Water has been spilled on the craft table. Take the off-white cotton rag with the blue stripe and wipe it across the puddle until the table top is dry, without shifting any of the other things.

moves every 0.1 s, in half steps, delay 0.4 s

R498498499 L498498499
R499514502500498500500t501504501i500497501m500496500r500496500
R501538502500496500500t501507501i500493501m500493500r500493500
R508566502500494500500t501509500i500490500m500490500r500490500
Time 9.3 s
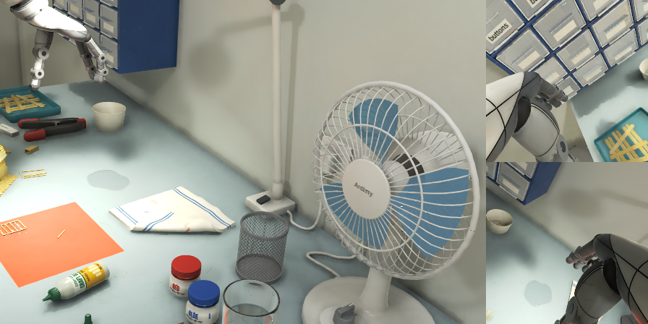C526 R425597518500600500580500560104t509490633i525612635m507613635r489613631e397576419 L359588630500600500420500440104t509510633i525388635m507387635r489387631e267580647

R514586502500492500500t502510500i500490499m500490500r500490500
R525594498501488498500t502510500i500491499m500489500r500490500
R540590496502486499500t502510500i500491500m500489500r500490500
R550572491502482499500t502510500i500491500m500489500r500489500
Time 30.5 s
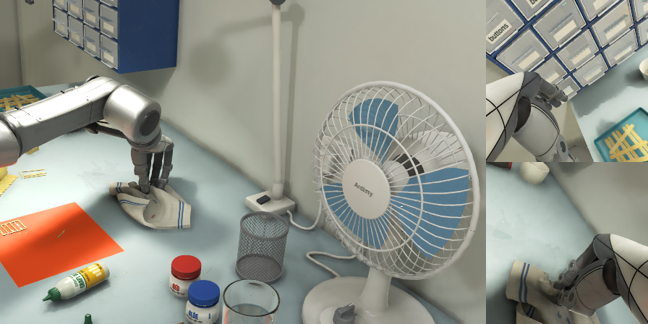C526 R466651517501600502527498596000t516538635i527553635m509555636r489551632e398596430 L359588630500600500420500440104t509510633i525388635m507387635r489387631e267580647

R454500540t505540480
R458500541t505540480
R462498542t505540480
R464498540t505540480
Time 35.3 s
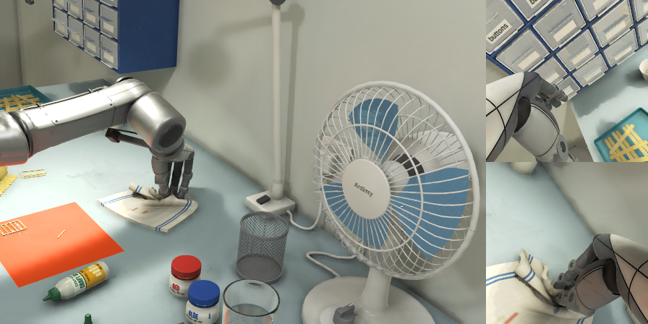C526 R477651509500600503526497596000t517539635i527553635m509555636r489551632e399596435 L360588630500600500420500440104t509510633i525388635m507387635r489387631e267580647

Rt505540480
R494498507t505540480
R481498524t505540480e502498507
R471498540t505540480
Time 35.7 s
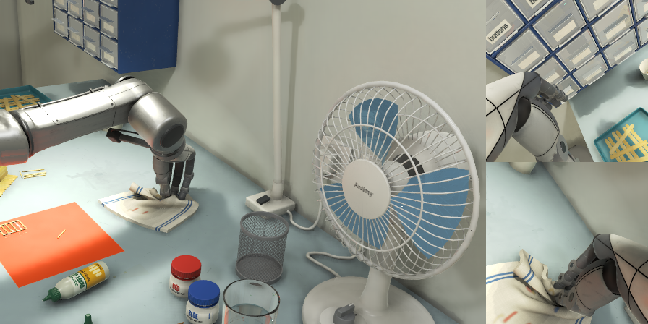C526 R477650509500600502526498596000t517538635i527553635m509555636r489551632e400595435 L359588630500600500420500440104t509510633i525388635m507387635r489387631e267580647

R464498548t505540480
R461500554t505540480
R461500554t505540480
R463500552t505540480
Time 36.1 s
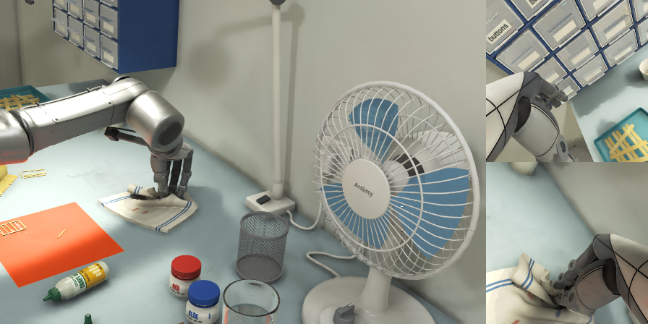C526 R476651511500600502527498596000t516538635i527553635m509555636r489551632e400595435 L360588630500600500420500440104t509510633i525388635m507387635r489387631e267580647

R464500548t505540480
R468498541t505540480
R472498534t505540480
R476500529t505540480
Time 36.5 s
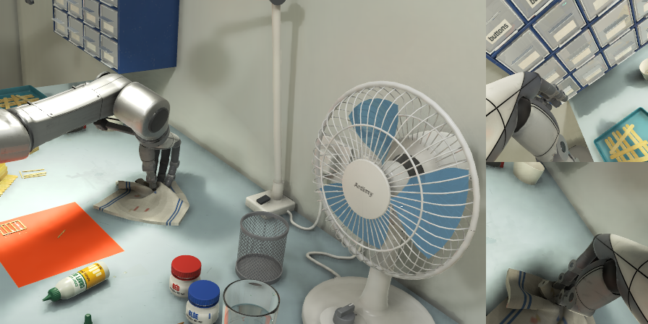C526 R468651523500600502527498596000t516538635i527553635m509555636r489551632e400597437 L359588630500600500420500440104t509510633i525388635m507387635r489387631e267580647

R479500525t505540480
R479498523t505540480
R479498523t505540480
R479498523t505540480
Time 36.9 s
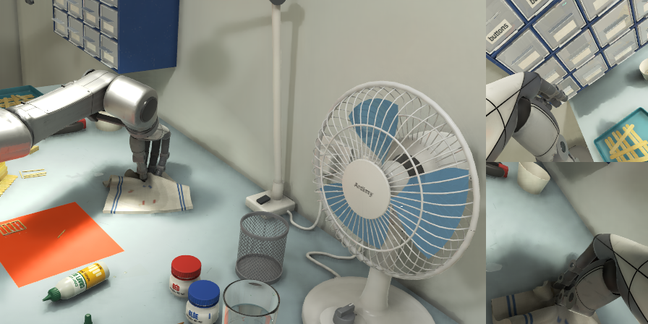C526 R462651532500600502527498596000t516538635i527553635m509555636r489551632e400598440 L359588630500600500420500440104t509510633i525388635m507387635r489387631e267580647

R479498523t505540480
R479500523t505540480
R480500522t505540480
R480498522t505540480
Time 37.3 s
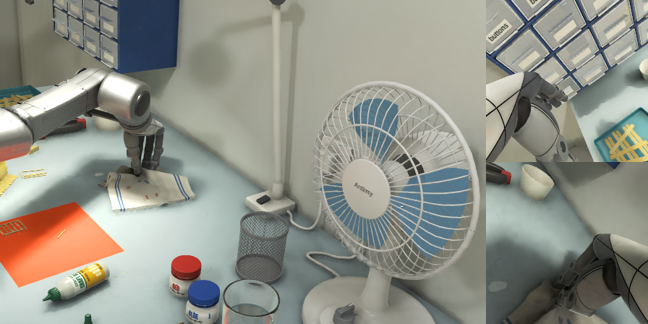C526 R459651536500600502527498596000t516538635i527553635m509555636r489551632e400600441 L359588630500600500420500440104t509510633i525388635m507387635r489387631e267580647

R480498520t505540480
R482498520t505540480
R483498518t505540480
R481498518t505540480
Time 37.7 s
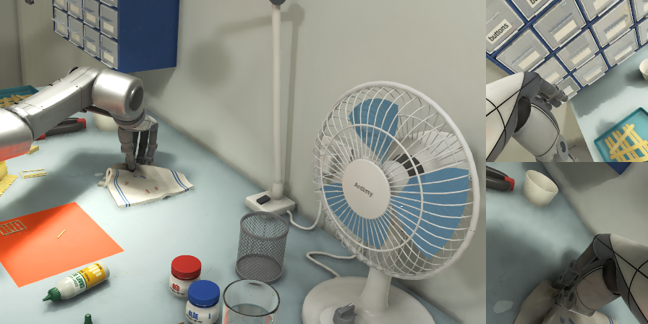C526 R455651542500600502526498596000t516538635i526553635m509555636r489551632e400601444 L359588630500600500420500440104t509510633i525388635m507387635r489387631e267580647

R481498518t505540480
R483498518t505540480
R483498516t505540480
R483500516t505540480e501500513
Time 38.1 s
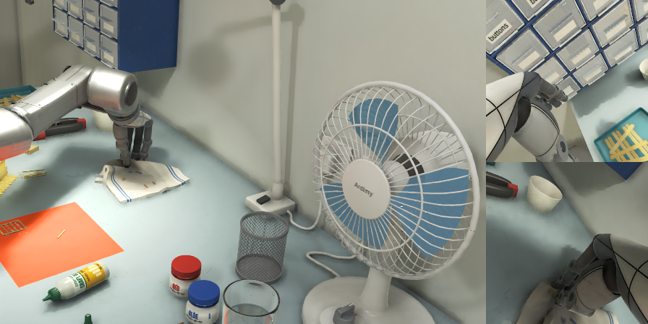C526 R451651546500600502526498596000t516538635i526553635m509555636r489551632e400602446 L359588630500600500420500440104t509510633i525388635m507387635r489387631e267580647

R483500516t505540480
R482498514t505540480
R481500509t505540480
R484500500t505540480
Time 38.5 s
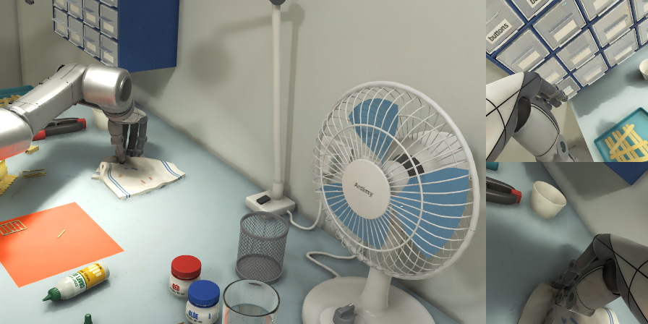C526 R448651550500600502527498596000t516538635i526553635m509555636r489551632e400603447 L359588630500600500420500440104t509510633i525388635m507387635r489387631e267580647

R492498490t505540480
R501498480t505540480
R513498474t505540480
R522498473t505540480
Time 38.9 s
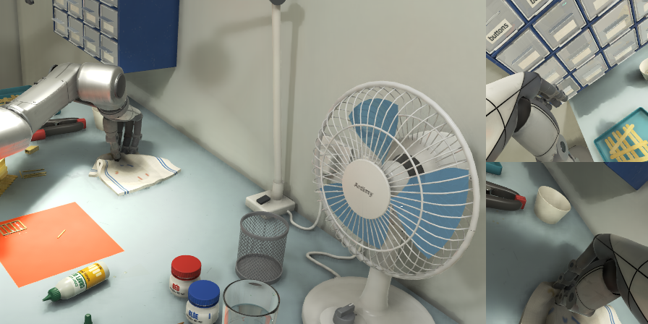C526 R445651553500600502526498596000t516538635i527553635m509555636r489551632e400603448 L359588630500600500420500440104t509510633i525388635m507387635r489387631e267580647

R524500473t505540480
R521500475t505540480
R522498473t505540480
R527498470t505540480
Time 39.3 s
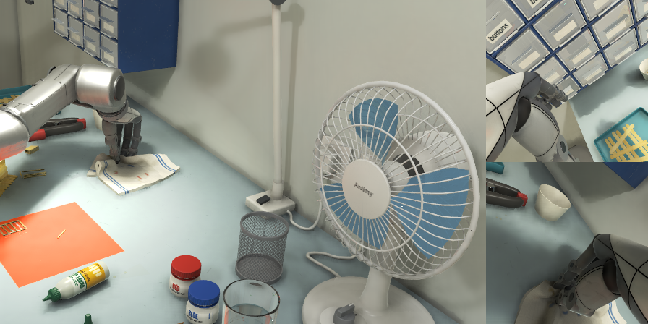C526 R446651549500600503526497596000t516538635i527553635m509555636r489551632e399603445 L359588630500600500420500440104t509510633i525388635m507387635r489387631e267580647

R531498461t505540480
R538498452t505540480
R541500447t505540480 L496498499
R542498445t505540480
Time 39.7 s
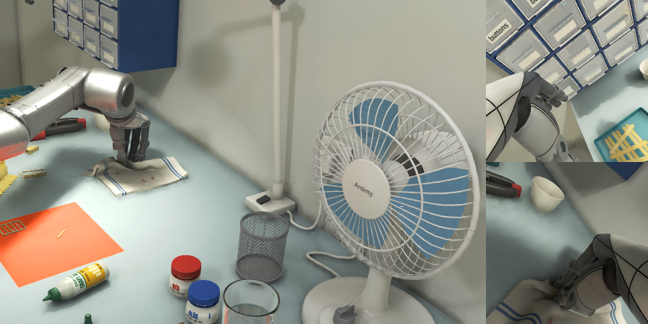C526 R450651544500600503526498596000t516538635i527553635m509555636r489551632e399601443 L359588630500600500420500440104t509510633i525388635m507387635r489387631e267580647

R542498445t505540480
R542498445t505540480
R544498443t505540480
R542498445t505540480
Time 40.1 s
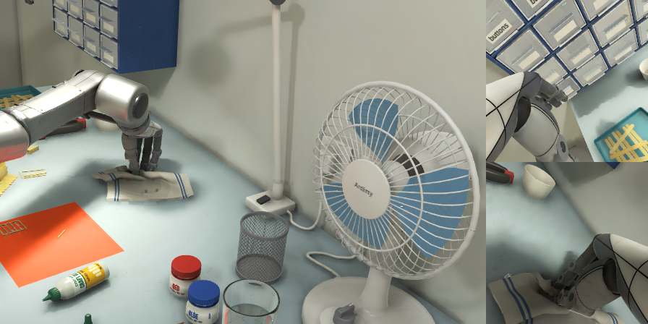C526 R459651533500600503526497596000t516538635i527553635m509555636r489551632e399599439 L359588630500600500420500440104t509510633i525388635m507387635r489387631e267580647

R539496446t505540480
R536496450t505540480
R533494455t505540480
R526494465t505540480
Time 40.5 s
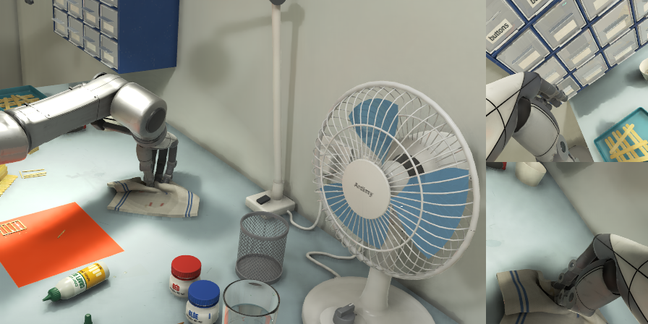C526 R469651521500600503526497596000t516538635i527553635m509555636r489551632e399597436 L359588630500600500420500440104t509510633i525388635m507387635r489387631e267580647

R513494483t505540480
Rt505540480
Rt505540480
R496498499t505540480
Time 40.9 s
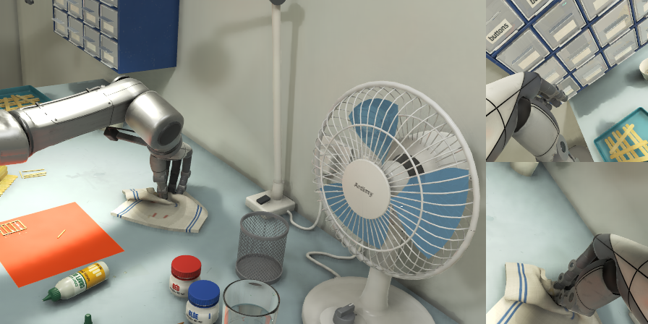C526 R477651510500600503526497596000t516538635i527553635m509555636r489551632e400595435 L359588630500600500420500440104t509510633i525388635m507387635r489387631e267580647

R491498504t505540480
R474498520t505540480e499498496
R458498534t505540480
R447500544t505540480
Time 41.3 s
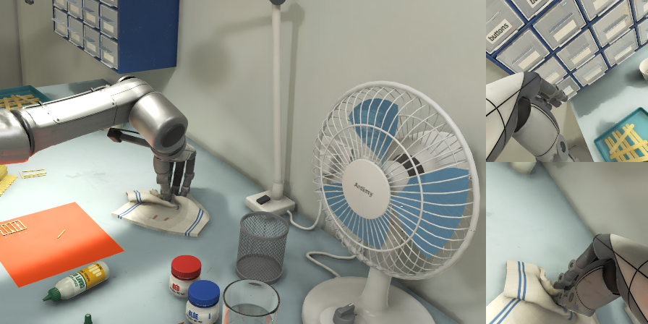C526 R478650509500600503526498596000t516538635i526553635m509555636r489551632e400595436 L359588630500600500420500440104t509510633i525388635m507387635r489387631e267580647

R444500547t505540480
R442500547t505540480
R443500545t505540480
R443500543t505540480
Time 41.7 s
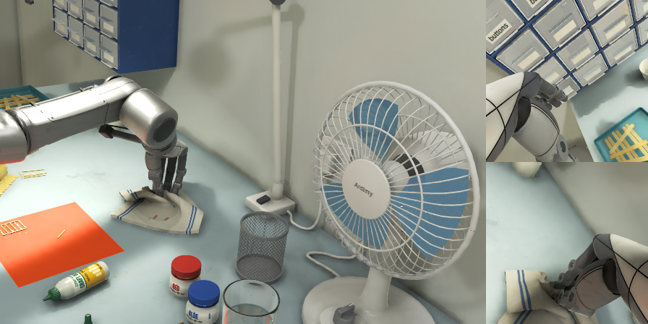C526 R472651514500600502527498596000t516538635i526553635m509555636r489551632e399595434 L359588630500600500420500440104t509510633i525388635m507387635r489387631e267580647

R442500540t505540480
R443500537t505540480
R445498535t505540480
R447498536t505540480
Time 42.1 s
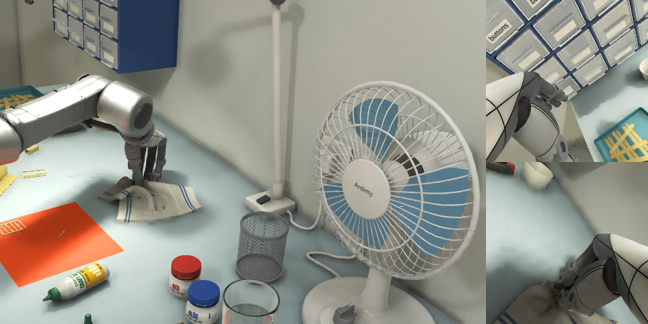C526 R462651523501600502527498596000t516538635i526553635m509555636r489551632e398597432 L359588630500600500420500440104t509510633i525388635m507387635r489387631e267580647

R449500536t505540480
R453500535t505540480
R458498532t505540480
R463498531t505540480
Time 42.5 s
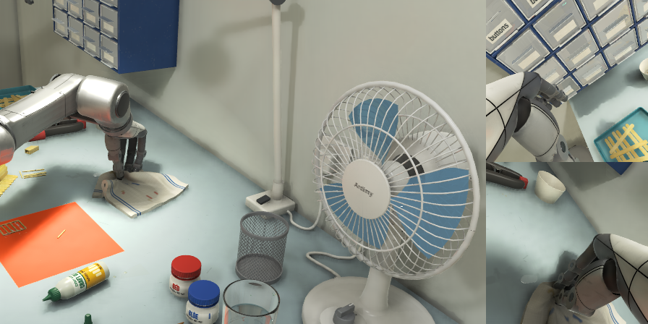C526 R450651531501600502527498596000t516538635i526553635m509555636r489551632e397599432 L359588630500600500420500440104t509510633i525388635m507387635r489387631e267580647

R467500531t505540480
R471500530t505540480
R474500528t505540480
R476500527t505540480
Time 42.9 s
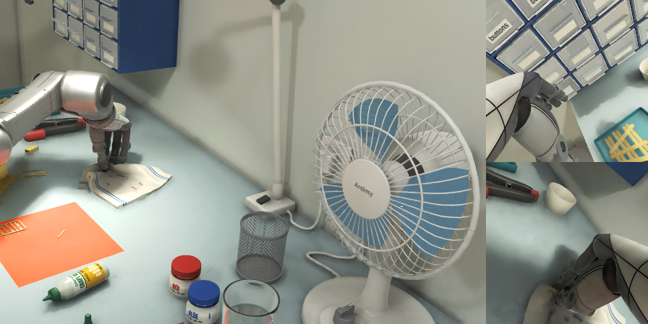C526 R441651539500600502527498596000t516538635i526553635m509555636r489551632e397602434 L359588630500600500420500440104t509510633i525388635m507387635r489387631e267580647

R477500525t505540480
R477500525t505540480
R480500522t505540480
R489500511t505540480
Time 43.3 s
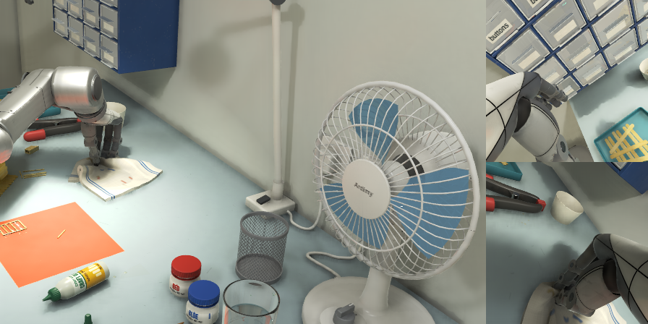C526 R435651546500600502526498596000t516538635i526553635m509555636r489551632e397605438 L359588630500600500420500440104t509510633i525388635m507387635r489387631e267580647

Rt505540480
Rt505540480
Rt505540480
R498500499t505540480
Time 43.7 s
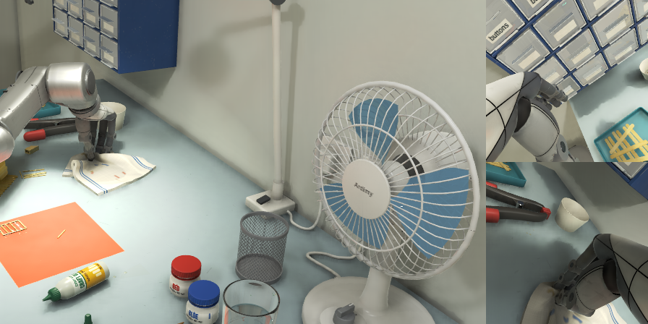C526 R431651551500600502526498596000t516538635i526553635m509555636r489551632e397607441 L359588630500600500420500440104t509510633i525388635m507387635r489387631e267580647

R495500503t505540480
R490500506t505540480
R488500507t505540480
R487500509t505540480
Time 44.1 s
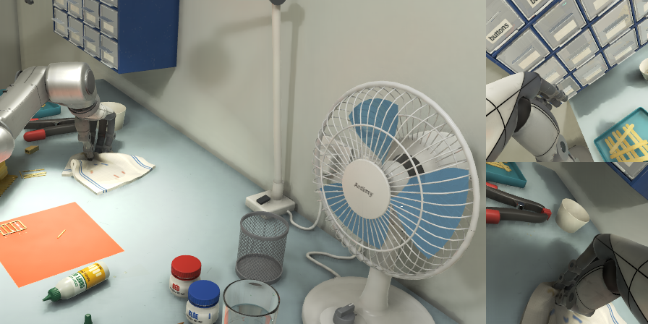C526 R430651551500600502526498596000t516538635i526553635m509555636r489551632e397607442 L359588630500600500420500440104t509510633i525388635m507387635r489387631e267580647

R489500510t505540480
R489500510t505540480
R487500509t505540480
R487500509t505540480
